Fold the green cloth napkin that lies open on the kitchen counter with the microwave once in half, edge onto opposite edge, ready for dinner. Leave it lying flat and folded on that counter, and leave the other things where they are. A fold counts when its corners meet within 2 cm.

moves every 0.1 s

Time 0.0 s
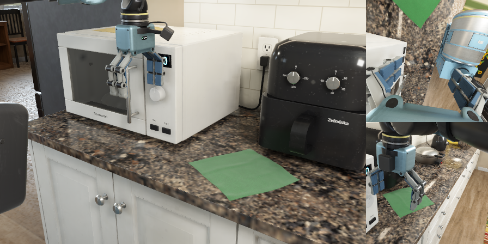C521 R474564465501600500442501418120

R501500499500500500460
R505496497500504500460
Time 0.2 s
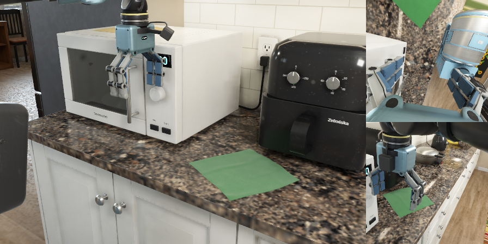C521 R474564465501600500442501419110

R512490492500511500460
R524490491500520500460
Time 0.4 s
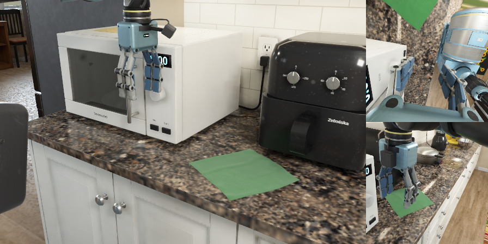C521 R476561463501600501434501425073

R535497493500527500460
R541507498500531500464
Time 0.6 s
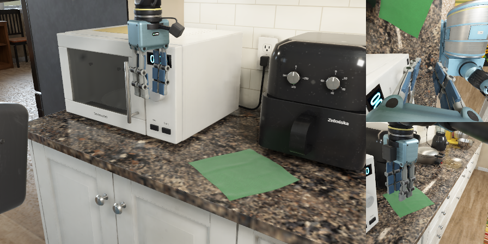C521 R484561462501600501421501439030

R541513501499533500500
R539517504499533500500
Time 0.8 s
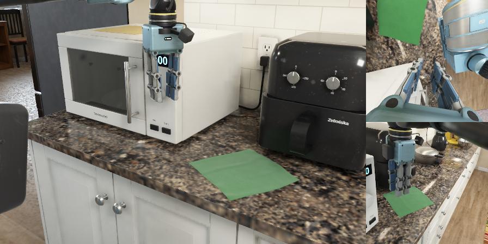C521 R492564463500600500409500459030

R539521506500532500500
R537523506500532500500
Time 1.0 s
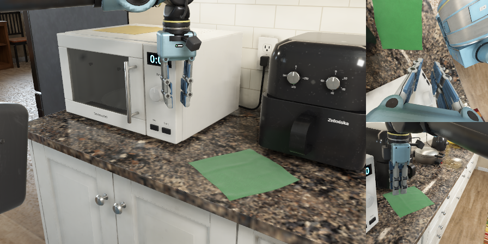C521 R499569464500600500402500481030

R536525507500532500500
R534526507500533499500
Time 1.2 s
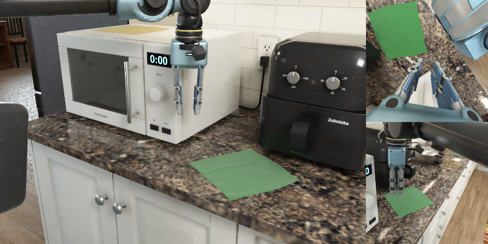C521 R506574465500600500400500503030

R533527507500533499500
R531529507500532500500
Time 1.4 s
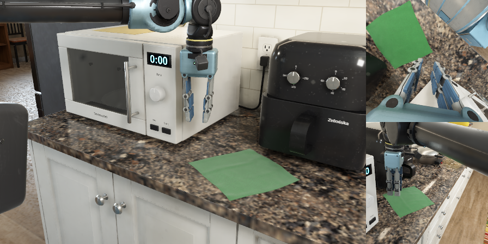C521 R512579467500600500403500526030

R530530507500532500500
R529532508500533500500
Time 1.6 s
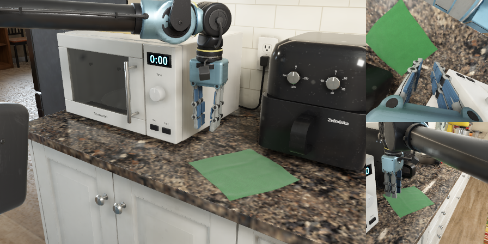C521 R518586468500600500412500547030

R527533507500533500500
R525532507500532500500
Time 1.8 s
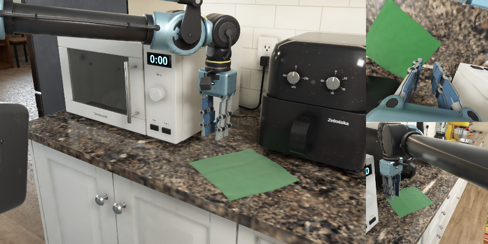C521 R523593470500600500425500566030

R521529506500532500500
R516524505500529500500
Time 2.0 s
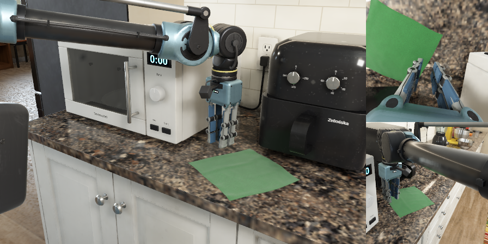C521 R527598471500600500441500581030

R512519503500523500500
R507511501500514500500
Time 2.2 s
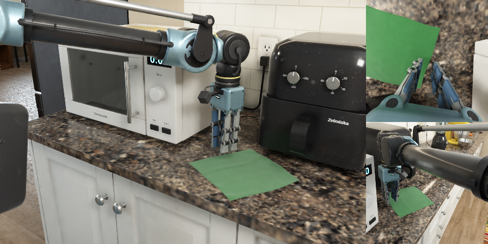C521 R529602471500600500454500589030

hold
R501500500
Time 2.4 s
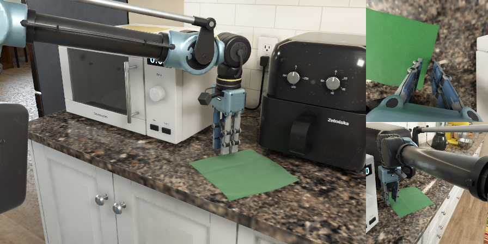C521 R530602472500600500456500590030

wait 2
R501500499
hold
R502500499
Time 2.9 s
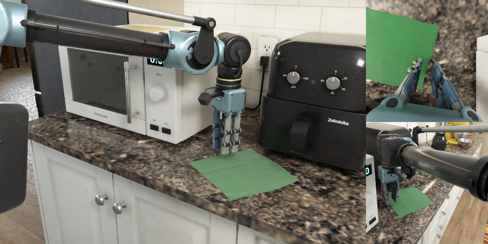C521 R530602472500600500456500590030

R502500499
hold
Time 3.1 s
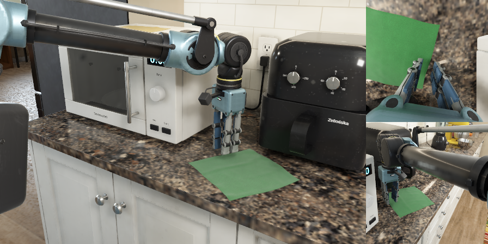C521 R530602471500600500456500590030

hold
R500500499
R500502499
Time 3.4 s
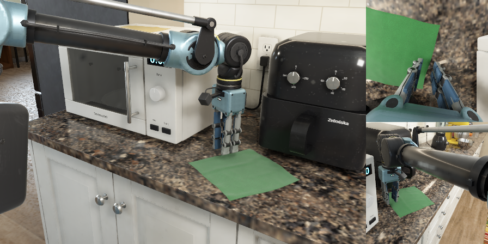C521 R530602471500600500456500590030

R499504499500501500500
R499506499
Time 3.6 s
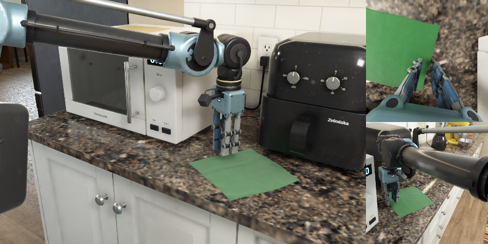C521 R529603471500600500456500590030

R500506499
R501506499
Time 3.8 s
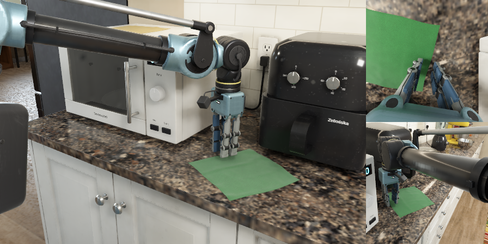C521 R529605471500600500456500590030

R501506500
R501506500
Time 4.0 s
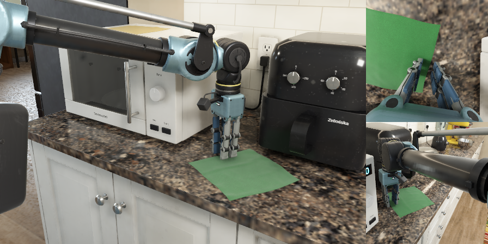C521 R529606471500600500456500590030

R501506500
R501500499
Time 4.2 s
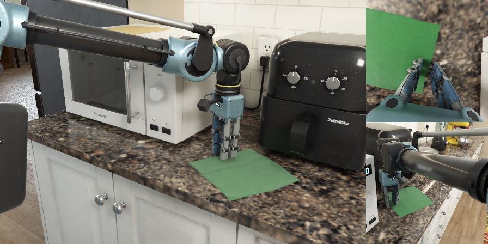C521 R529606471500600500456500590030

hold
hold
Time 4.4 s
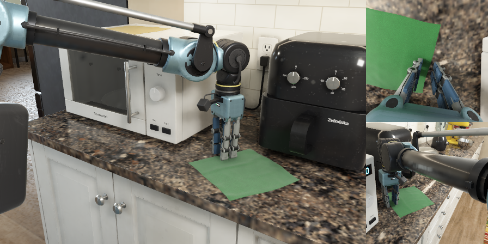C521 R529606471500600500456500590030

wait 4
R501501500
R501502499500500500492
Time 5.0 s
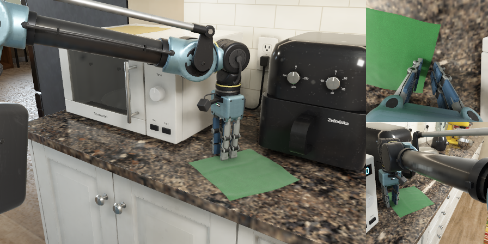C521 R529606471500600500456500590030

R502502498
R502502497500500500486
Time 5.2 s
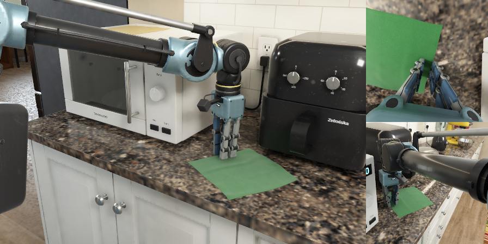C521 R530606471500600500456500590018

R503502496
R503502495500500500495
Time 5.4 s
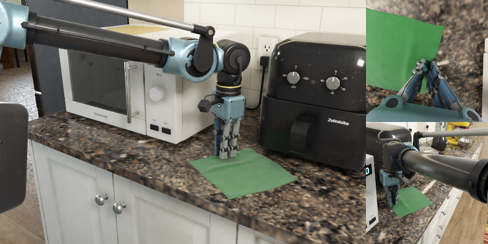C521 R530606470500600500456500590011

R503502495
R503501495500500500495
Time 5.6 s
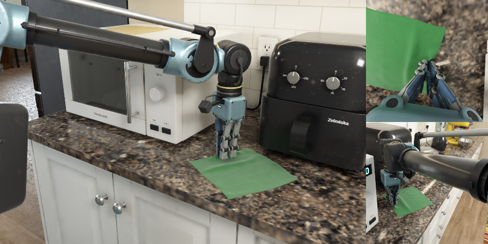C521 R530607469500600500456500590003

R503502495
R503501496
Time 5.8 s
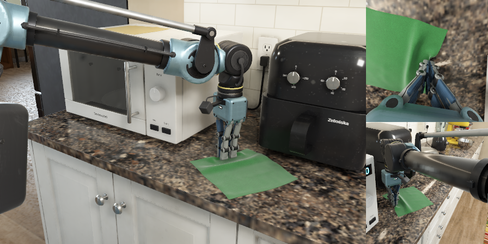C521 R531607468500600500456500590002

R502501497
R502501497501500501500
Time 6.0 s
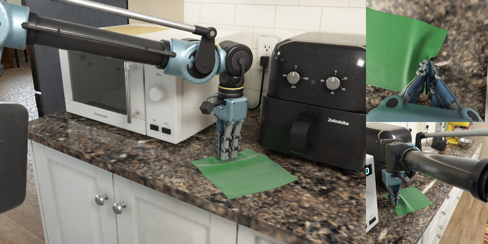C521 R531607468500600500456500590002

R502496497507500504500
R503492495513500507500
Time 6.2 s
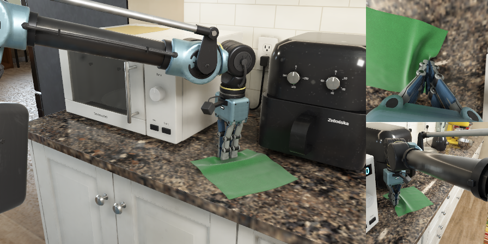C521 R531606467497600505456494590002

R504489493518500509500
R504490493518500509500
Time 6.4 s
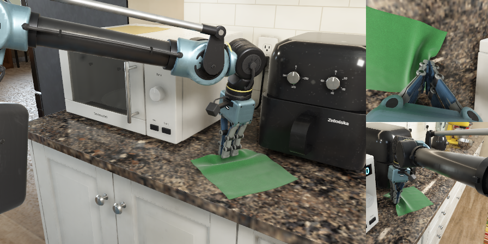C521 R532604466491598518457480588002

R503493495512500506500
hold
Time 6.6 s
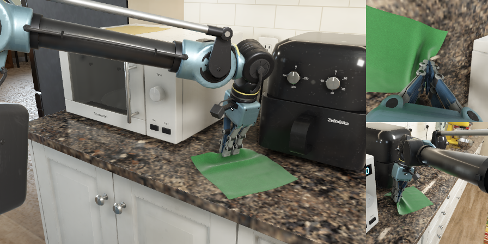C521 R532603465488596525458473586002

hold
hold
hold
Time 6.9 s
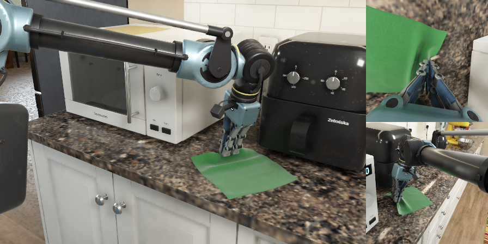C521 R532603465488596525458473586002

R504500494507501504500
R507500488514501507500
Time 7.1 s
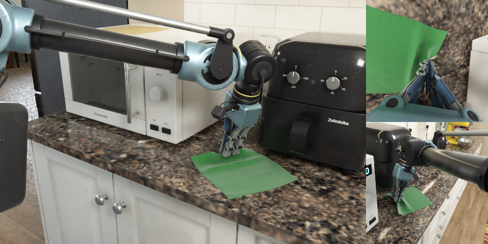C521 R533603464486594530459467585002

R510501481519501509500
R510501479519501509500
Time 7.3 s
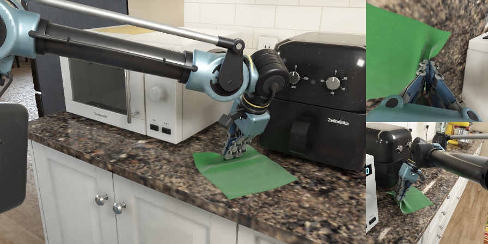C521 R534603460481589542462454580002

R512502476517500509500
R513501475514500507500
